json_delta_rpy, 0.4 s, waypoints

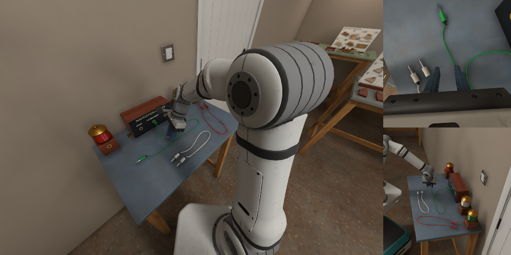R 412 291 90, -20 34 -92, 85 52 0, 29. Base. Camera 5 156 564, 71 5 -70, 7 -100 0

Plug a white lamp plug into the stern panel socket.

{"arm": {"position": {"x": -46.9, "y": -42.9, "z": -26.0}, "rotation": {"roll": -0.5, "pitch": 0.0, "yaw": 24.4}}, "base": {"forward": -0.1, "left": 0.0, "turn_left": 0.0}}
